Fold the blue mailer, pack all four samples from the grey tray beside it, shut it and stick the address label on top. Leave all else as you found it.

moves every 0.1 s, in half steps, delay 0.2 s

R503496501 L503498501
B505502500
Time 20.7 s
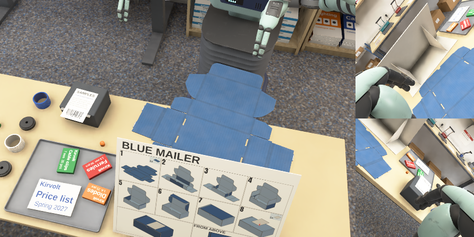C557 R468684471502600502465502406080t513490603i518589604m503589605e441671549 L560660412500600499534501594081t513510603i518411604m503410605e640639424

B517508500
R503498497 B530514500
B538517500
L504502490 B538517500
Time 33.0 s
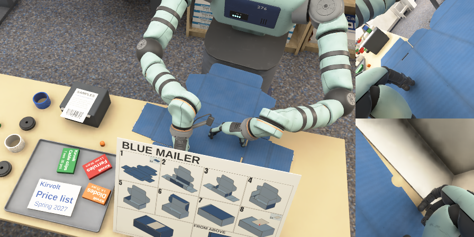C557 R510737360504599511478512403027t513513590i513570592m505537562e483703443 L546732378498600501594502465081t513511603i518411604m504410605e630707397

R502502506i501491500
R502496506 Lm499501501
R502492506i501492499
R502490506i501492499
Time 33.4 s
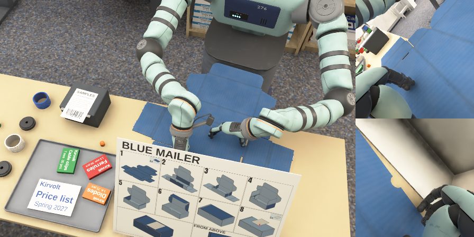C557 R510737360504599512478512403026t513513590i513567592m505537562e483703443 L546732378498600501593502464081t513511603i518411604m504409604e630707397

R502486506 Lm498502502
R502484506i501493498 L501506502498500496500m498503502
R503484507i501494498
R502486506i500499499
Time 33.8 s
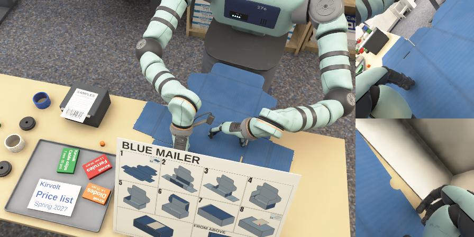C557 R510735361504599512478513403025t513513590i513565593m505537562e482703443 L546732378498600501593502464081t513511603i518411604m504409605e630707397

R500490504i499505500 Lm499504501
R500490504i499505501
R500492504 Lm499505501
Ri500502500
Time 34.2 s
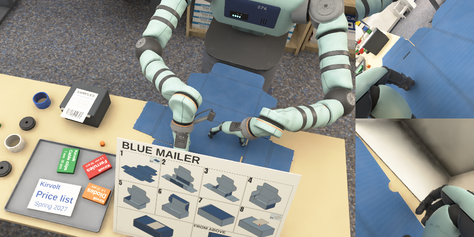C557 R510732362504599512478513403024t513513590i514563591m505537562e482702443 L546732379498600500593502464081t513511603i518411604m503409605e630708397

Ri500501500
L502506499m499505502
hold
R500496500502500499500 L502498504
R499492498506500498500 L501484508m499506502
R498490496508500499500 L504476516
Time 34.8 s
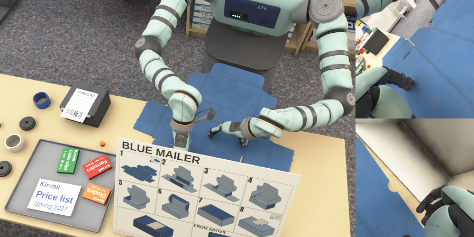C557 R510732362504599512479513403025t513513590i513565591m505537562e482702443 L546732379498600500593502464081t513511603i518411604m503409605e630707397

R499488498508500499500 L506478525499498498500m500500499e504498498
R499488498508500499500 L509488537499496498500m501497498
R498490496508500499500 L512496554500494500500
R498492494508500499500 L515498567500492500500m501497499
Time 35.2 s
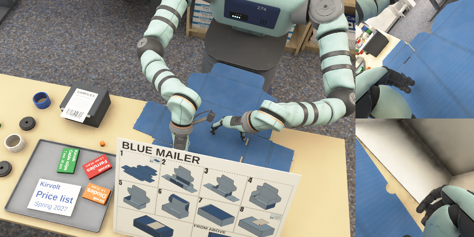C557 R510730361505598518479519404025t513513590i513565591m505537562e484699441 L547728382500600500594500465081t513511603i518411604m503414606e631706396

R498494494508500499500 L521500576502492499500
R498492494508500499500 L523500579502492499500m500499500
R498494496507500497500 L519500576502492499500
R497496499507500497500 L516500563502494499500e515514511
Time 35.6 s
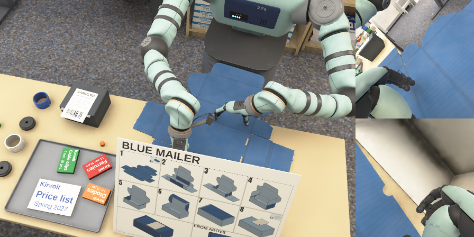C557 R510729359506597525479526406025t513513590i513565591m505537562e487695439 L550728397500600499596500471081t513511603i518411604m504410605e639708398

R498498501506500499500 L508500544502494499500
R501496502504500500500 L505504528
R499498503 L503508518500498500500
L501510513500498500500
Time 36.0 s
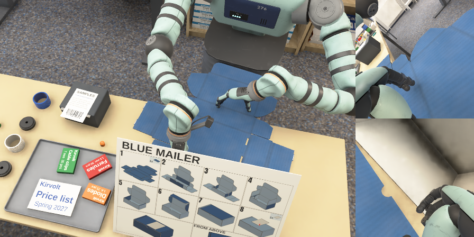C557 R509728358508595530480531407025t513513590i513565591m505537562e491692436 L553729409500600500597500476081t513511603i518411604m504410605e643710400

L501510508
L501508506
L500504504
L499504503
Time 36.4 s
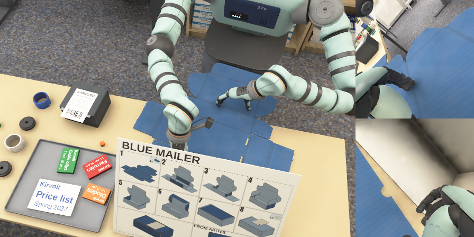C557 R509728358508595531480532407025t513513590i513565591m505537562e492692436 L554731411500600500597500477081t513511603i518411604m503410605e644712401

L501506502
L501506502500498500500
L498502501
L498500501
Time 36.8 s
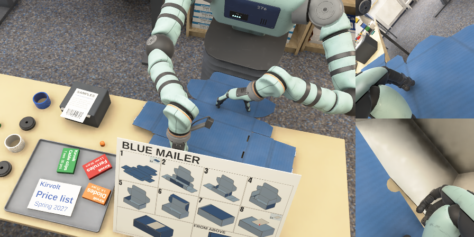C557 R509728358508595531480532407025t513513590i513565591m505537562e492692436 L554733411500600500597500477081t513511603i518411604m503410605e645713402

Lm500501501
hold
Lm499501501
hold
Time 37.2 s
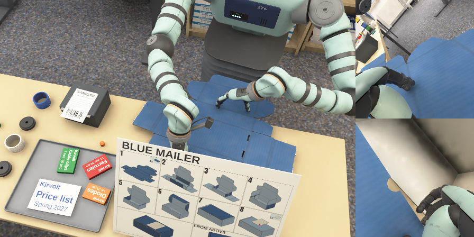C557 R509728358508595531480532407025t513513590i513565591m505537562e492692436 L553733411499600500598501478081t513511603i518411604m504410605e645713402

hold
R502498510 Lm499500500
R504500516
R504500520
R504502520
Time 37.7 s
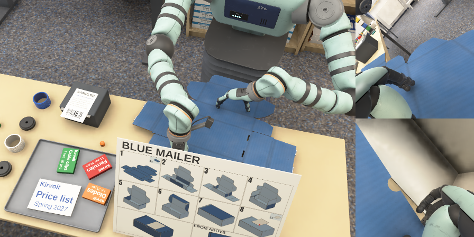C557 R510728359508595531480532407025t513513590i513565591m505537562e491692436 L553733411499600500597501478081t513511603i518411604m504410606e645713402

R506502519
R505500517
R507500517
R506500515 Lm498500500
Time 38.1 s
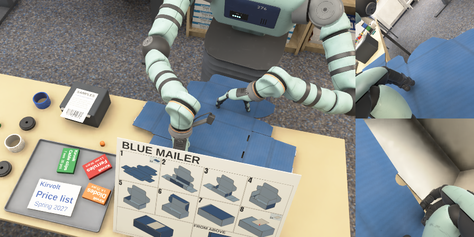C557 R511729362508595531479531407025t513513590i513565591m505537562e488695438 L553733411499600500597501478081t513511603i518411604m504410605e645713402

R505500511
hold
Ri500498499
hold
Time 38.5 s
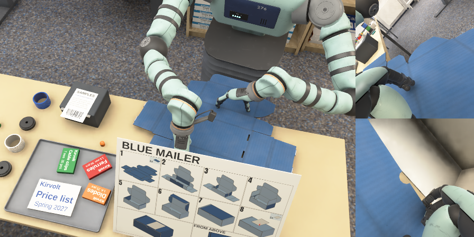C557 R512730365508595531479532407026t513513590i513567592m505537563e487697439 L553733411499600500597501478081t513511603i518411604m504410605e645713402

Ri500497499 L500496500
L498478496499502498500
L499460492
Ri500497499 L498460486500504500500m501500500
Rm500500501 L495472478500506500500
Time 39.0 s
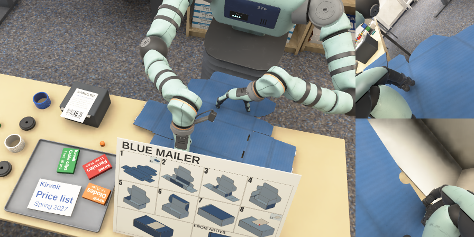C557 R512730365508595531479532407025t513513590i513566592m505536562e487697439 L553732410500600500597500477081t513511603i518411604m502410605e644712401

L489480459501508502500
L483482435501508502500
L483486418500508500500e465494489
L483488414500510500500
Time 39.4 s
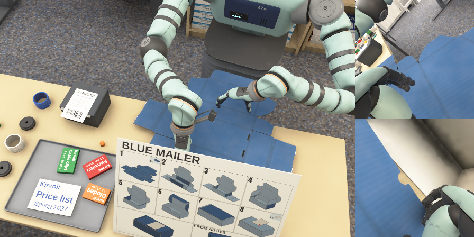C557 R512730365508595531479532407024t513513590i513565591m505536562e487697439 L553726406500600500596500473081t513511603i518411604m503410605e642707399

Ri500499499 L486492426499510503500
Rm500501500 L489496444499508503500
L494508459498506501500
Ri500500499 L497520473
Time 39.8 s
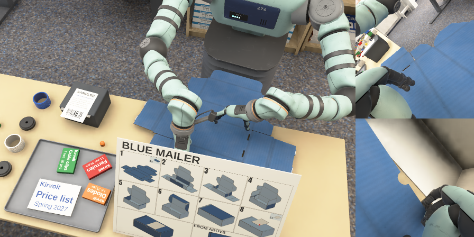C557 R512730365508595531480532407024t513513590i513564591m505536562e486697439 L549723386499600502594502466081t513511603i518411604m503410605e635705396

Ri500501500 L498520486
Rm500500501 L498516496
L498512501
L500512500
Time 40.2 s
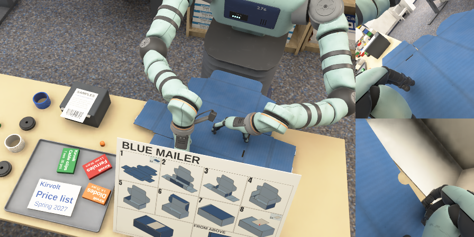C557 R512730365508595531480532407025t513513590i513565591m505537562e486697439 L548727380498600501593502463081t513511603i518411604m503410605e632705396

L501514502
Ri500499499 L499514503
L499514503
Ri500498499m500500499 L501514502
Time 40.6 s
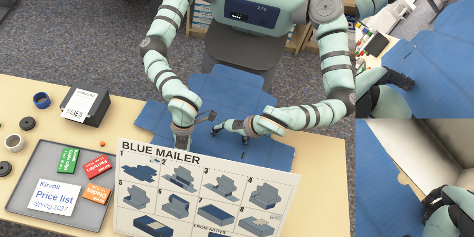C557 R512730365508595531480532407025t513513590i513566592m505537563e486697439 L547730379497600501593503463081t513511603i518411604m503410605e632707397

hold
hold
Ri500497499 Lm501500501
hold
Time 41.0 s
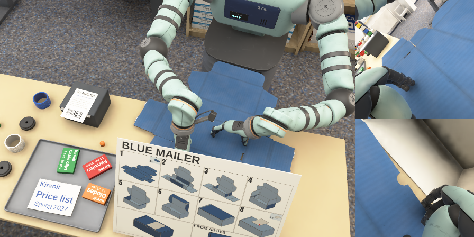C557 R512730365508595531480532408026t513513590i513567592m505537562e487697439 L547731379496600501593504463081t513511603i518411604m503410604e632708397

Lm501500502
hold
hold
L499510503
Ri500497498
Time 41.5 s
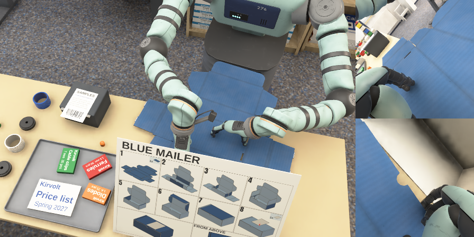C557 R512730365508595531480532408025t513513590i513566592m505537562e487697439 L547731379496600501593504463081t513511603i518411604m503410605e632708397

Lt500499500
hold
R500490506
R501488513496500500500
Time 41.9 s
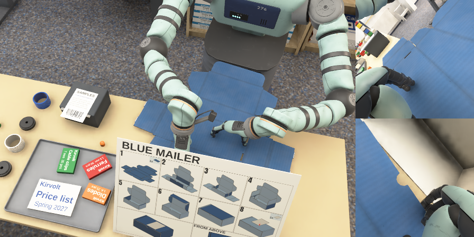C557 R512730365508595531480532408025t513513590i513566592m505537562e487697439 L547731379496600501593504463081t513511603i518411604m504411605e632708397

R503486516
R503484516496500500500
R505484513494500502500i501496498 Lm499500500
R505484513494500502500i501495498 L501506502
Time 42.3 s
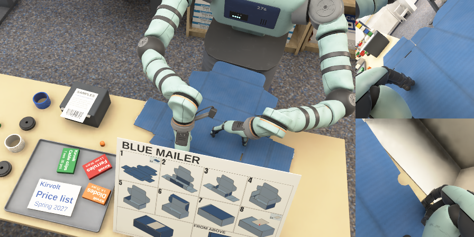C557 R512729367508595529479530407026t513513590i513567591m505537562e484698440 L547731379496600501593504463081t513511603i518411604m505410606e632709397

R506484515494498501500m500500501 Lm498500500
R506486515494498501500i501494498 Lm498501501
R506488515494500501500 Lm497501501
R504488516494500501500i501493498 Lt500499500
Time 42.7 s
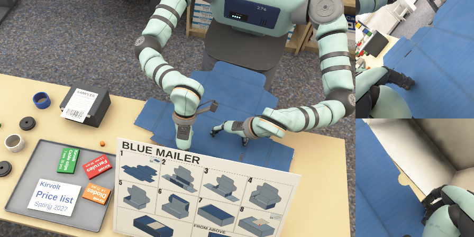C557 R513726369507597525479526406026t513513590i513568591m505537562e482699442 L547731379497600501593504463081t513510603i518411604m505410605e632708397

R505488517492500501500 Lt500498500
R507490517492500501500i501492498 Lm497502501
R507490517494500502500 Lt500498500
R506492519494498502500 Lt500498500
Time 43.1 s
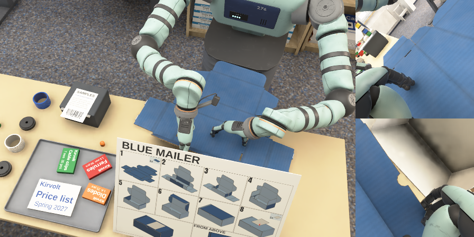C557 R514725372506598519478520404025t513513590i513567591m505536562e479700444 L547732379497600501593503463081t513510603i518411604m504409605e632708397

R505494513494498500500 Lt500498500m497503501
R503496507 Lt500497500
R502496504500500500500 Lt500498500m498504501
L501504502499500498500m498504501
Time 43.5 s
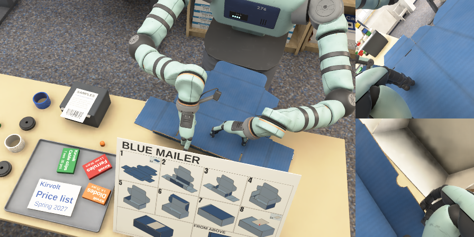C557 R515724374505599515479516404024t513513590i513564591m505537563e477701446 L547732379497600501593503463081t513508603i518411604m503409605e632708397

Ri501496498
hold
Ri500497499 Lm499505501
hold
Ri500498499
hold
Ri500498499 Lm499505501
Rm500500499
Ri500498499
Lm500506501
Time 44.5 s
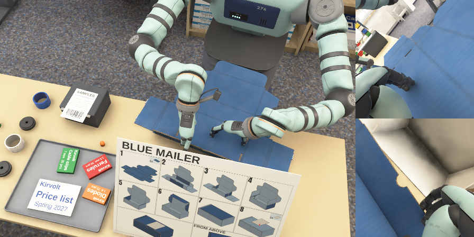C557 R515724374505599516479516404025t513513590i513565591m505537562e476701446 L547732379497600501593503462081t513507603i518411604m503409605e631708397

hold
Ri500498499
hold
hold
Ri500498500 Lm500506501
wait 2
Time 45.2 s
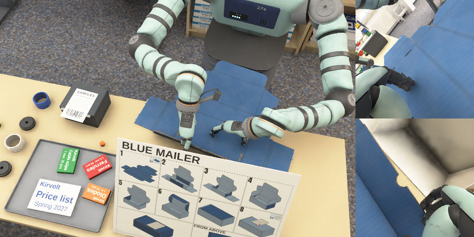C557 R515724374505599516479516404025t513513590i513565591m505537562e476701446 L547732379497600501593503462081t513507603i518411604m503410605e631708397

hold
hold
Lm500506501
hold
hold
hold
hold
hold
Ri500497498
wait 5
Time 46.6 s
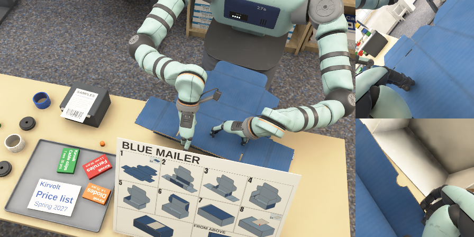C557 R515724374505599516479516404025t513513590i513566591m505537562e476701446 L547732379497600501593503462081t513507603i518411604m503410606e631708397

hold
hold
hold
Ri500497499
hold
hold
Lm499506502
Ri500497500
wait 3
R503494507498500501500
R504492516496500502500i501497499 L503506501m500506501
R505492517
R505494517496500500500
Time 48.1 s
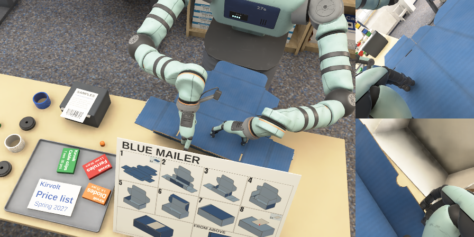C557 R515724375505599515479516404025t513513590i513566592m505537562e476701446 L547732379497600501593503462081t513507603i518411604m503410606e631709397

R504496516
R506496515496500502500i500496498 Lm499505500
R507498517496500502500
R507498517496500502500
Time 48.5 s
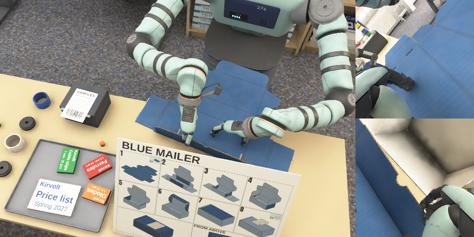C557 R516723378505599512478513403025t513513590i513566592m505537562e474702448 L547732379497600501593503462081t513507603i518411604m504411606e631709397

R507498517496500502500 L501506502m499503501
R508500518496500500500 Lm499502501
R508500518496498500500 Lm498501501
R507502517496498502500 Lm498500501
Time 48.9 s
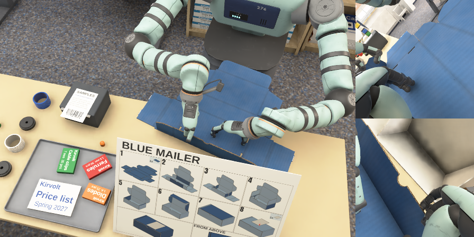C557 R517724381503600509478509403025t513513590i513565591m505537562e473703449 L547732379497600501593503462081t514507603i518411604m504413605e631708397

R506504515496500502500m500500501
R504504516496500502500 Lm499499501
R504506516496500502500i500497500
R504506516 Lm499498501
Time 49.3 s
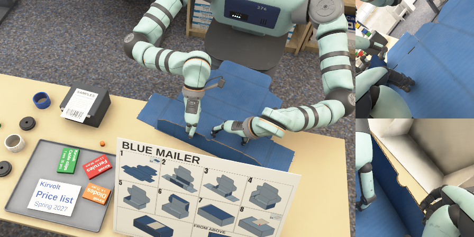C557 R518724384503600505478506403025t513513590i513565591m505537562e471705451 L547732379497600501593503462081t513507603i518411604m503413605e631709397

R504506516497500499500
R502506514497500499500 Lm499497501
R500506511
Ri500496500 Lm499496500
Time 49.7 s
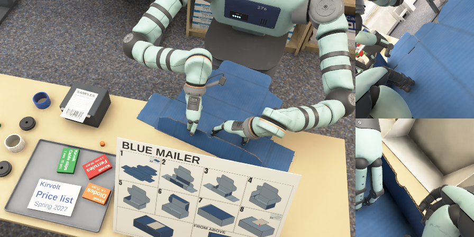C557 R519725387502600502478503402025t513513590i513566591m505537563e470706453 L547732379497600501593504462081t513506603i518411604m503413606e631709397

hold
R498500501500500500500
Lm499495499
hold
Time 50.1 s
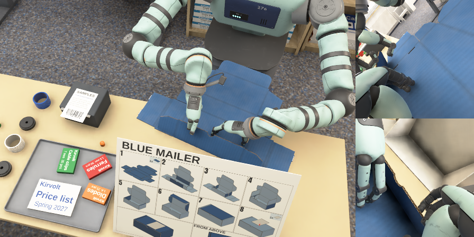C557 R519726387502600502478502402025t513513590i513565591m505537563e470707453 L547732379496600501593504462081t513506603i518411604m503412606e632709397

Ri500498500
Lm499497500
Ri500499501 Lm499498500
hold
hold
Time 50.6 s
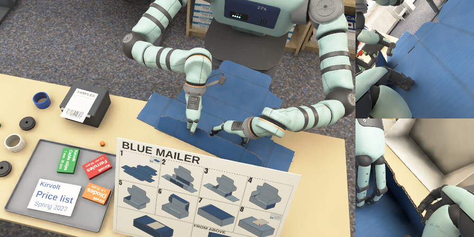C557 R519726387502600502478502402024t513513590i513564591m505537563e470707453 L547732379497600501593503463081t513506603i518411604m503409605e631708397

Ri500499500 Lm500499500
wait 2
Rm500500499
hold
Lm500500501
hold
Ri500499499
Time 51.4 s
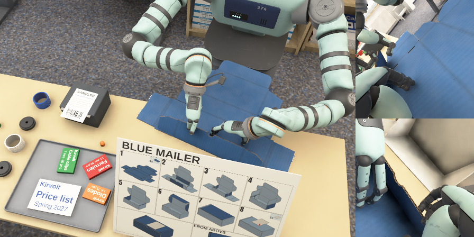C557 R519726387502600502478502402025t513513590i513565592m505537562e470707453 L547732379497600501593503463081t513506603i518411604m503409605e631708397

Rm500500501 Lm500501500
hold
Ri500499500 Lm501501500
Lm501501501
hold
L501506502m501502501
hold
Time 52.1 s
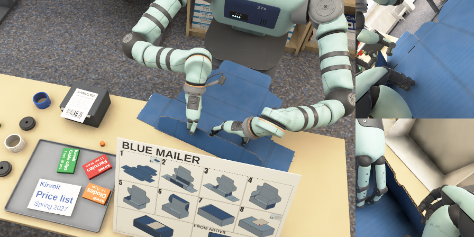C557 R519726387502600502478502402025t513513590i513566591m505537562e470707453 L547732379497600501593503463081t514507603i518411604m503409605e631708397

R501500502
hold
hold
Lt499499500m501503501
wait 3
R497492493504500500500
R496486484506500499500
R496488480508500499500 Lm500504501
R493490479508500499500 Lt498499500m500504501
R492494475506500498500
